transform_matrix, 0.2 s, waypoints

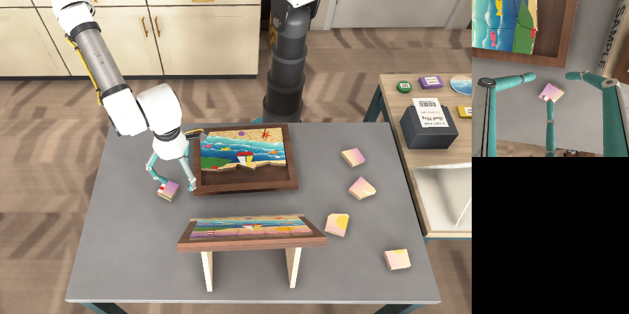R 244 -555 879, 0 0 -100, 63 -78 -1, 67, tips 0 -40 199, 35 20 199, -35 20 200. Base. Camera 766 -687 1734, -48 29 -83, 53 85 -2
matrix: 0.778 0.628 -0.003 0.244 0.628 -0.778 0.004 -0.555 0.000 -0.005 -1.000 0.879; gripper: 0.067; thumb: 0.000 -0.040 0.199; index: 0.035 0.020 0.199; middle: -0.035 0.020 0.200
base: 0.000 0.000 0.000

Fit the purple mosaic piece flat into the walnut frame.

matrix: 0.840 0.543 -0.002 0.234 0.543 -0.840 -0.003 -0.588 -0.003 0.002 -1.000 0.865; thumb: 0.000 -0.039 0.199; index: 0.034 0.020 0.199
